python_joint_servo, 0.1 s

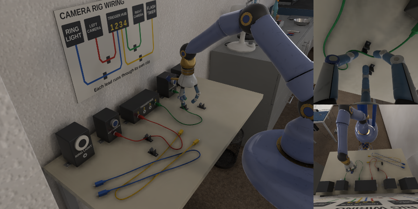R joints 24 49 13 81 -13 51 86, 587 -148 830, 0 0 -100, -6 -100 0, 41, tips 0 -29 146, 25 15 147, -25 14 147. Torso joints 502. Base. Camera 72 730 1456, 53 -66 -54, -80 -60 -5
arm.servo_j([0.422, 0.855, 0.232, 1.420, -0.221, 0.894, 1.507])
arm.gripper.move(0.041)
arm.move_thumb(0.000, -0.029, 0.146)
arm.move_index(0.025, 0.015, 0.147)
arm.move_middle(-0.025, 0.014, 0.147)
torso.move(0.502)
base.move(0.000, 0.000, 0.000)

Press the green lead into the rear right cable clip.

arm.servo_j([0.422, 0.860, 0.231, 1.425, -0.222, 0.884, 1.507])
arm.move_thumb(0.000, -0.029, 0.147)
arm.move_index(0.025, 0.015, 0.146)
arm.move_middle(-0.025, 0.014, 0.146)
